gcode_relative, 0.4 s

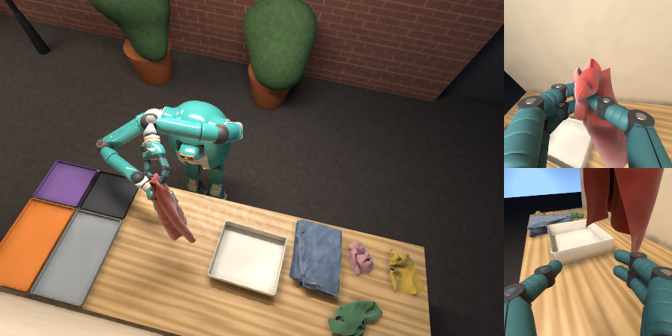R 469 -11 1046, 41 88 -24, 91 -42 1, 66, tips 0 -42 146, 12 41 147, -12 41 147. L 532 63 1516, 86 38 -34, 28 -91 -32, 4, tips 0 6 141, 12 -16 147, -12 -13 146. Base. Camera 925 463 2483, -48 -5 -87, -21 98 5

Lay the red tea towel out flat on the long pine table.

T1 G91 G1 X40.0 Y-19.0 Z-7.1 A-0.3 B0.5 C-9.4 S66.2
T2 G91 G1 X0.0 Y0.0 Z0.0 A0.0 B0.0 C0.0 S0.0
